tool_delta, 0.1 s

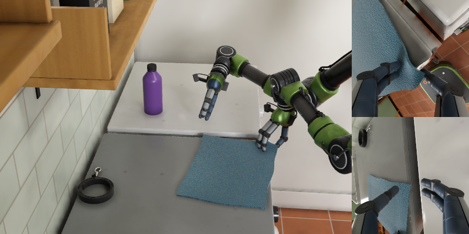R 89 907 1641, -35 79 -51, 9 57 82, 45, tips 0 -32 146, 12 30 147, -12 31 147. L 300 965 1511, -40 88 -27, 73 48 48, 41, tips 0 28 145, 12 -30 147, -12 -30 146. Camera 970, -1 49 87, 100 1 0

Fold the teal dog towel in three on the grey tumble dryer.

R500500500500500500501t500500500i500500500m500500500 L500499501502500500497t500497500i500503500m500502500
